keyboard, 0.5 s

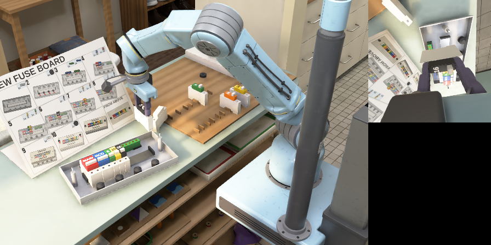R -144 783 1161, 0 100 1, 58 1 -82, 43. Base. Camera 948, -1 59 81, 100 1 0

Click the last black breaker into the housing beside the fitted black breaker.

> a42 f10 s63 e2 x9
